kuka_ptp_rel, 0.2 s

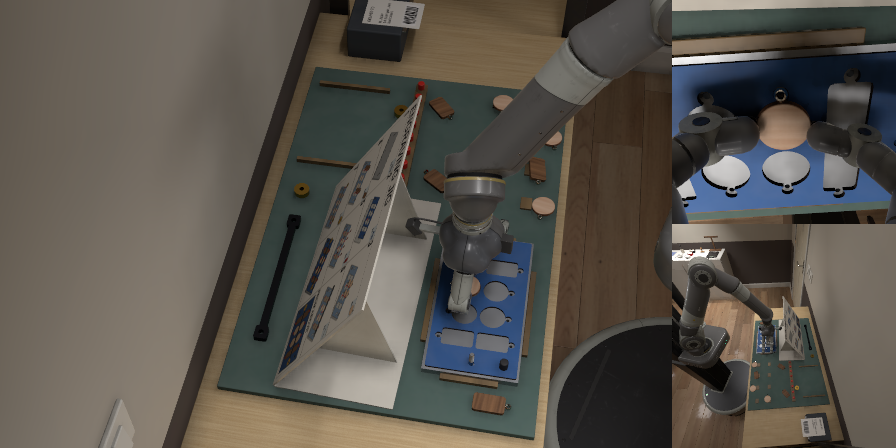R joints -40 27 -5 122 -8 38 103, 423 250 33, -1 -3 -100, 18 -98 3, 32, tips 0 -29 157, 30 126 156, 0 26 159, -30 126 155. Torso joints 730. Base. Camera 86 1221 1487, 32 -53 -78, -88 -47 -4

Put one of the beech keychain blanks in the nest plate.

PTP_REL {A1 -0.05, A2 -0.23, A3 -0.04, A4 0.00, A5 -0.09, A6 0.26, A7 -0.05}
GRIP(32.4)
SET_thumb({thumb_x 0.0, thumb_y -2.8, thumb_z 0.9})
SET_middle({middle_x 0.0, middle_y 3.9, middle_z 1.0})
